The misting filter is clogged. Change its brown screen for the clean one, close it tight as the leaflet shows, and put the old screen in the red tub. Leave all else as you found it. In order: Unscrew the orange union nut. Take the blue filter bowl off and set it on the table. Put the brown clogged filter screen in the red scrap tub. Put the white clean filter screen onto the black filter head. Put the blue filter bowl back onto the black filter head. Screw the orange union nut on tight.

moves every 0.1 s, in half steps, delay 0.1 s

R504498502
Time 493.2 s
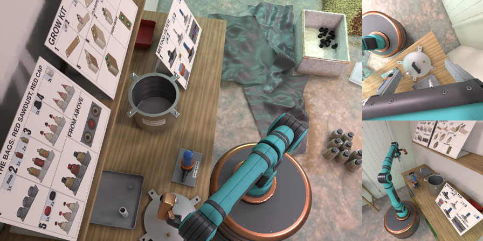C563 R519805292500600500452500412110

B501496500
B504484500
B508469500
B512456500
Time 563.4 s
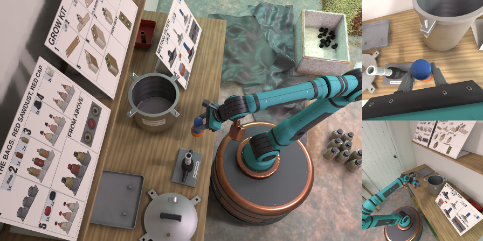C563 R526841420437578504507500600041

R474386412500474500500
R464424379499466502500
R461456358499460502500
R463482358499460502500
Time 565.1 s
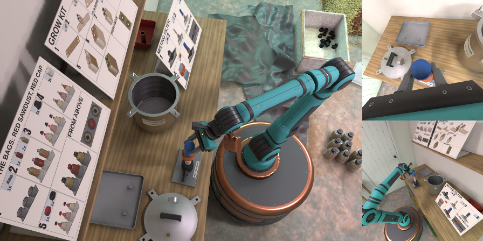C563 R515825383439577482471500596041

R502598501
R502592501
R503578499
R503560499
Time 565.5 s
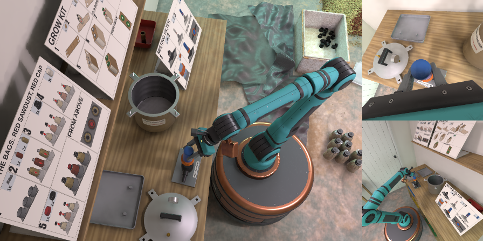C563 R515840383439577482471500596041

R503546499
R503534499
R501526498
R501516498
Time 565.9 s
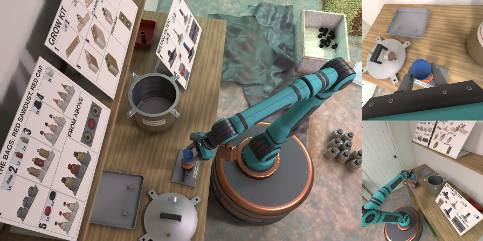C563 R515850383439577482471500596041

R501508498
hold
hold
R501504498501500498537
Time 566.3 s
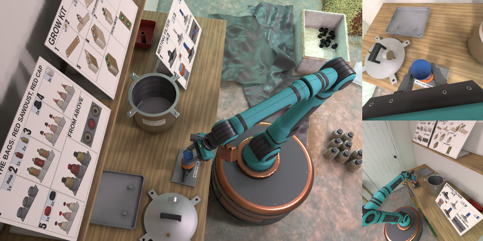C563 R515851383439577482471500596041

hold
hold
hold
hold
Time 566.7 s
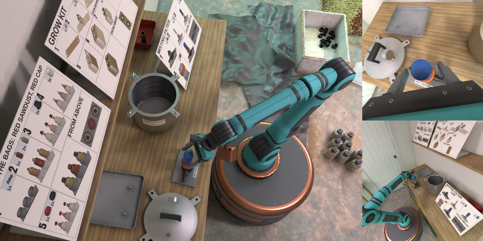C563 R515852383440578482471500596078

hold
R503504499
R503518499
R503542499
R503568499
R503576499
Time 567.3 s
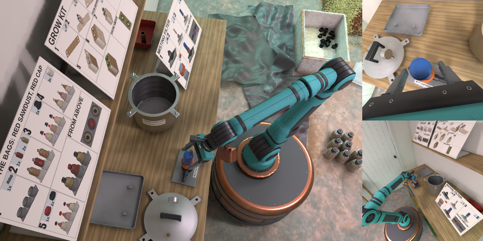C563 R515855383440578482471500596078

R504568500
R504546500
R504524500
R503510499
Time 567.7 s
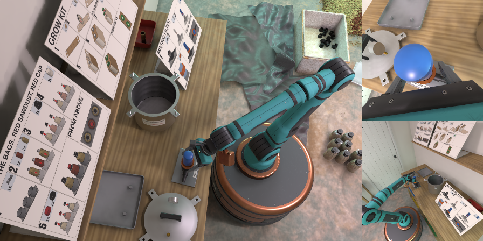C563 R515866383439578482471500596078

hold
R500498500500500500468
hold
hold
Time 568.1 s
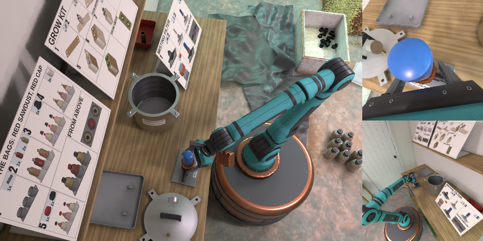C563 R515868383440578482471500596072

hold
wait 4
R502502496500510500500
R502508496500524500500
R502510496500544500500
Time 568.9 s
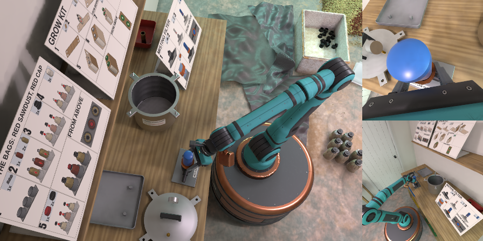C563 R515868383439578483472500596057

R502510496500558500500
R501510498500572500500
R501510498498582499500
R503510499498592499500
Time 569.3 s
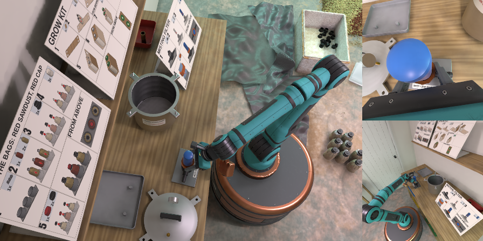C563 R515868384437577502503500600057

R502510501498598499500
R502510501498602499500
R500510500498604499500
R502510501500604500500
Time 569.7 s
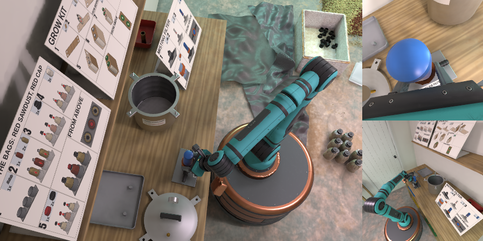C563 R515868385447578535555499584057

R502508501499600502500
R503506499499590502500
R503502499499570502500
R501498498499548502500
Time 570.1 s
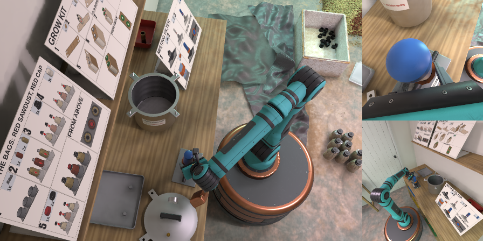C563 R516868386476578558592499540057

R501498498499526502500
R499498497499506502517
R497498497499486502500
R497498497499462502500
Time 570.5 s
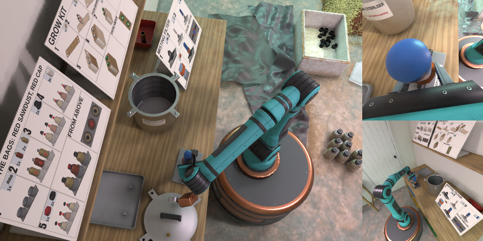C563 R517868386488578562598499519058

R498496499499430502500
R498496499499404502500
R499496497500384500500
R498498495500376500500
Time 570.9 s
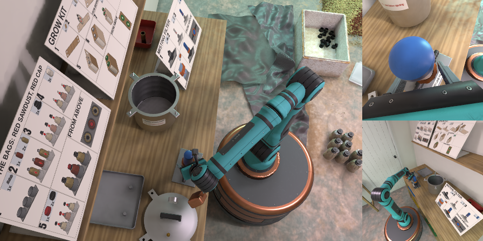C563 R516868385469578555587500550074

R499498493500376500500
R499496493499380502500
R501496494499394502500
R502496495497408501500
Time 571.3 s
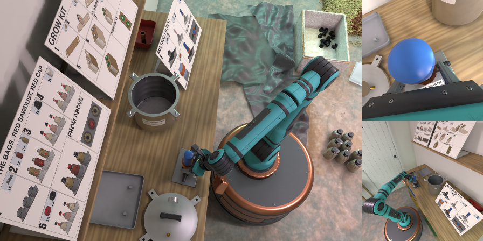C563 R515868384442578522535499594074

R502496495497420501500
R502496495499432502500
R502496496499446502500
R502496496499466502500
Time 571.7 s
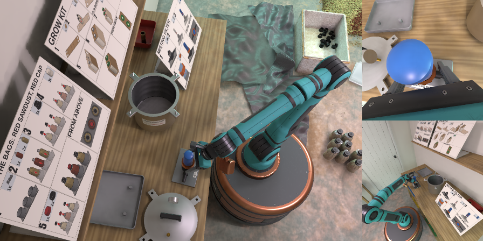C563 R515868384439578491486500599074

R501496498499482502472
hold
hold
hold
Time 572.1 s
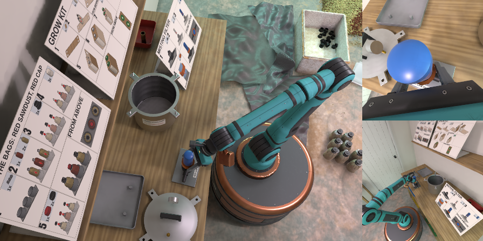C563 R515868383440578482471500596057

R503500499500502500500
R501502498500510500500
R502508496500522500500
R502510496500542500500
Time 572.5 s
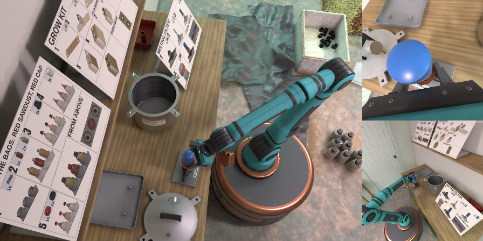C563 R515868383439578483474500596057

R502512496500558500500
R501512498500570500500
R501512498500582500500
R501512498500592500500
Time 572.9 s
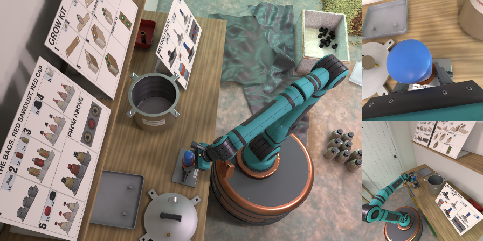C563 R515868384437578505507500600057

R500512500500598500500
R501512498500602500500
R501512498498604499500
R501512498497604501500
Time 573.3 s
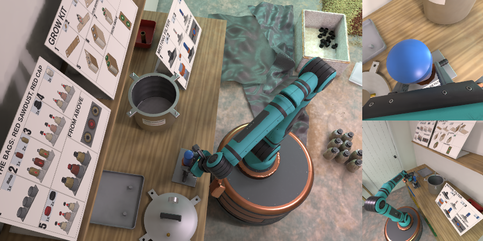C563 R515868385450578538560499580057

R501510498499602502500
R502508496499592502500
R502504496499572502500
R502500496499550502500
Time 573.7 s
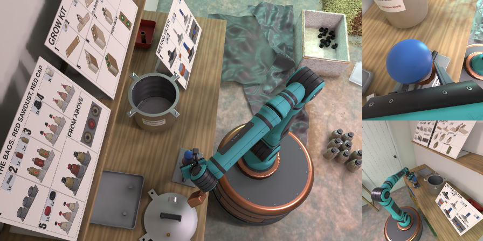C563 R517868386479578559594499535057

R500500496499528502500
R498500495499508502517
R498500495499488502500
R499498497499464502500
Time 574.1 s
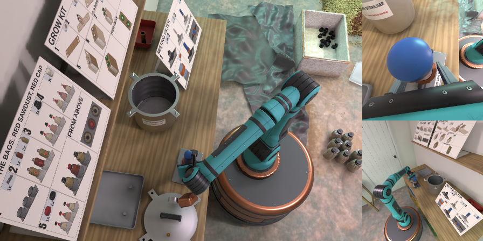C563 R516868386488578562598499520074

R500496500499434502500
R498496499499406502500
R497496497499386502500
R498496495500376500500
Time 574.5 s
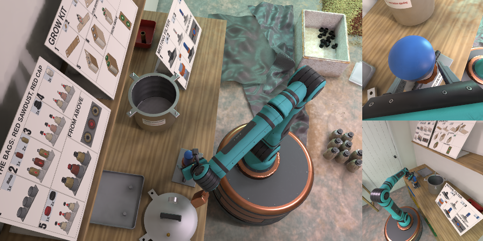C563 R516868385466578553583499555074

R498496495500376500500
R499496493499380502500
R501496494499394502500
R502496495497406501500
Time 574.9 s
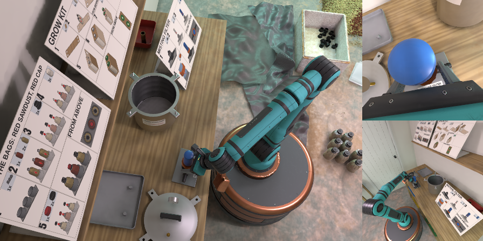C563 R515868384441578519529499596074

R502496495497418501500
R502496495497432501500
R502496496499444502500
R502496496499464502500
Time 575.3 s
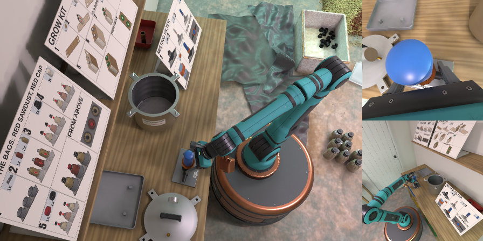C563 R515868383439578489483500599074

R501496498499480502472
hold
hold
hold
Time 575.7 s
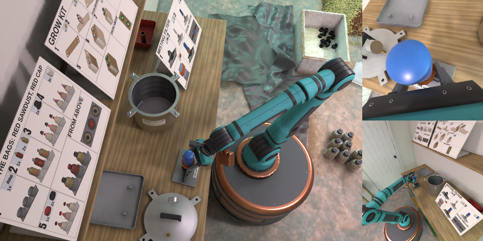C563 R515868383440578481471500596058

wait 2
R501504498502512501500
R502508496502526501500
R501510498500544500500
R501512498500558500500
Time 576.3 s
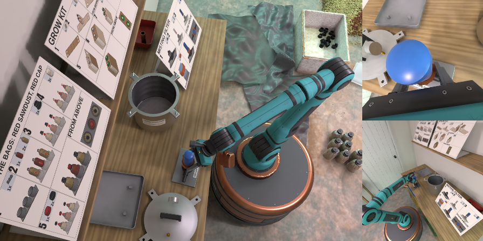C563 R515868383439578485476500597058

R501512498500570500500
R501512498500584500500
R500512500500592500500
R500512500500600500500
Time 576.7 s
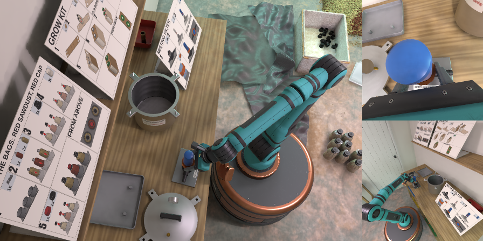C563 R515868384438578509515500599058

R501512498500602500500
R501512498500604500500
R499512497500602500500
R499510497499600502500
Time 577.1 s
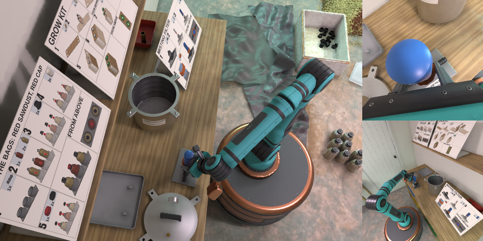C563 R516868386454578543567499574058

R500508496499590502500
R502504496499572502500
R500500496499548502500
R500500496499526502500
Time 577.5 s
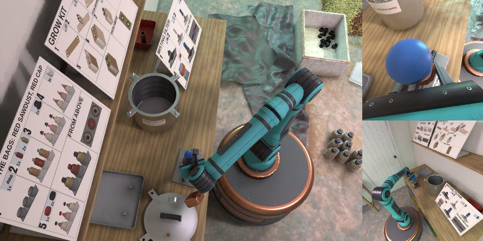C563 R517868386482578560595499530058

R498500495499506502516
R498500495499486502500
R497500497499462502500
R500496500499430502500
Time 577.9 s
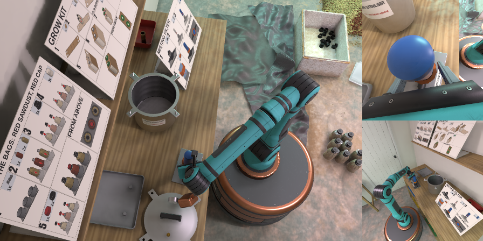C563 R516868385487577562598499522074

R497494501497404501500
R497496497498384499500
R496496494500376500500
R499498493499376502500
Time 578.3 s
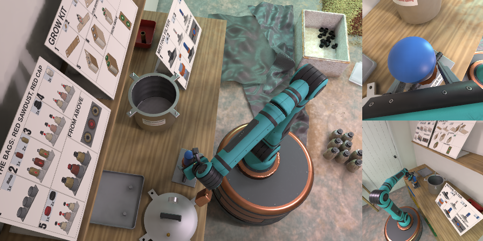C563 R515868385461578549577499563074

R501496494499380502500
R501496494499394502500
R502496495499408502500
R502496495499420502500
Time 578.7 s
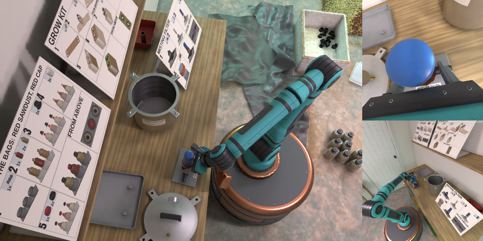C563 R515868384439578513520499598074

R502496495499432502500
R502496496499446502500
R501496498499466502500
R501496498499482502472
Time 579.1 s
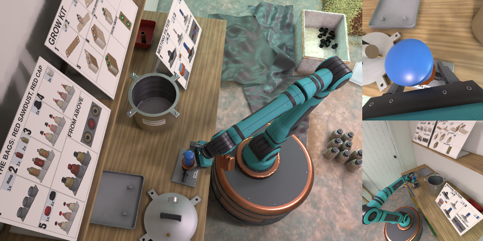C563 R515868383439578487478499598074

hold
hold
hold
R500500500500502500500
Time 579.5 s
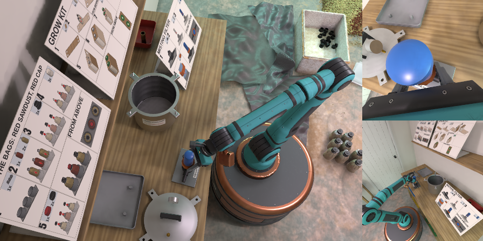C563 R515868383440578482471500596058

R500504500500510500500
R500508500500524500500
R500510500500542500500
R500512500498558499500
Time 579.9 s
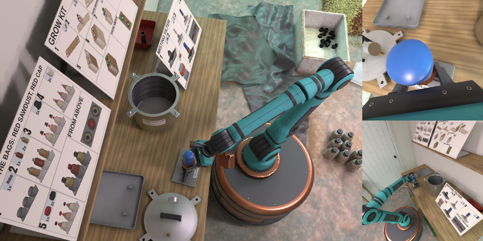C563 R515868383438578487478499598058

R500512500498570499500
R500512500498582499500
R500512500500592500500
R500512500500600500500
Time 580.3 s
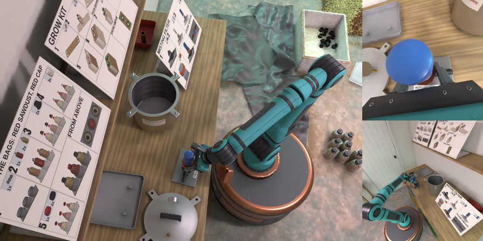C563 R515868384438578513520499598058

R500512500499602502500
R498512499499604502500
R498512499499604502500
R498510499499602502500
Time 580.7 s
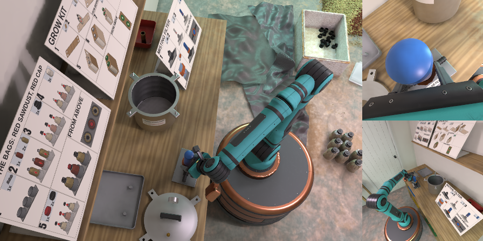C563 R516868386456578545571499570058

R499508497499592502500
R499502497499572502500
R500500496499550502500
R500498496499528502500
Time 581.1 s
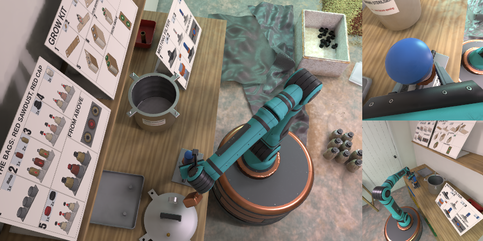C563 R517868386484578561596499527058

R498498495499508502516
R497498497499488502500
R495498496499466502500
R498498499499434502500
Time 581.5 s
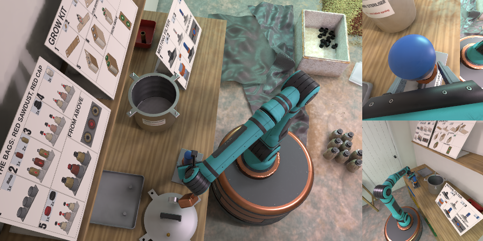C563 R516868385486578562597499523074

R498496499499406502500
R499496497499384502500
R498496495500376500500
R499498493500376500500
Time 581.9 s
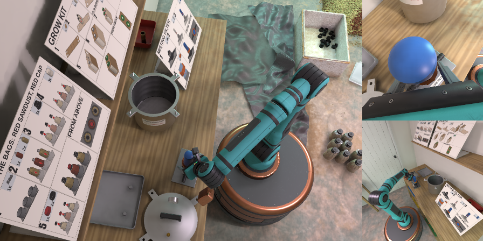C563 R515868385457578546573499569074

R499498493499380502500
R501496494499392502500
R502496495497406501500
R502496495497418501500
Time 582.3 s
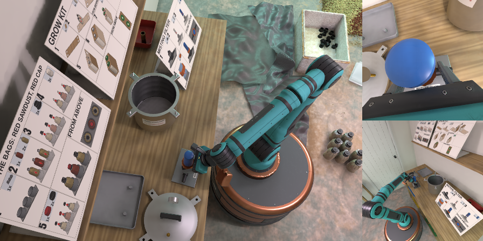C563 R515869384439578510515499599074

R502496495497432501500
R502494496498444504500
R502496496499464502500
R501496498499480502472
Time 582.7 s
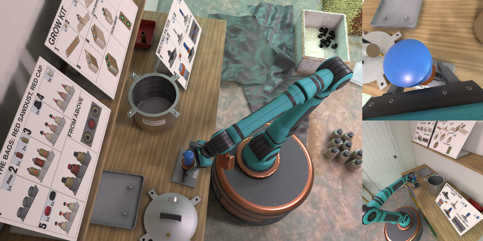C563 R515868383439578485476500597074

hold
hold
hold
hold
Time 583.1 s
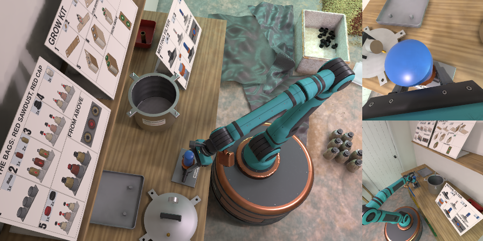C563 R515868383440578481470500596057

hold
R502504501502512501500
R502508501502526501500
R502510501500544500500
R500512500500558500500
R500512500500572500500
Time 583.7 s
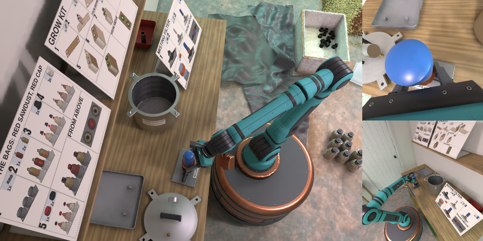C563 R515868383438578489482500598057

R500512500500584500500
R500512500500594500500
R500512500500600500500
R500512500500604500500
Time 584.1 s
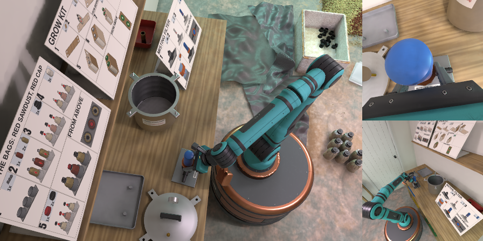C563 R515868385439578518528500596057

R500512500500604500500
R500512500500604500500
R501510498499602502500
R501508498499592502500
